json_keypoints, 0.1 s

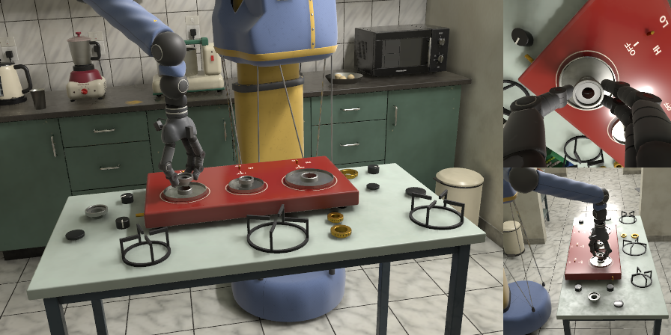R 610 -621 114, -1 0 -100, -52 85 0, 45, tips 0 -34 176, 15 33 178, -15 34 178. Base. Camera 1953 -950 632, -87 35 -34, 39 92 -5
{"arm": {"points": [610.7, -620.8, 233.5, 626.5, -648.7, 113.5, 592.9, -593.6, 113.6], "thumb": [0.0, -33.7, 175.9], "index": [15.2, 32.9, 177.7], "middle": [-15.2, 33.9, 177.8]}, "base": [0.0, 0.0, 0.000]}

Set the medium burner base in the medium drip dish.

{"arm": {"points": [610.3, -620.8, 226.7, 622.7, -642.6, 106.8, 596.8, -600.0, 106.7], "thumb": [0.0, -24.6, 173.6], "index": [15.2, 26.5, 176.2], "middle": [-15.2, 26.6, 176.2]}}
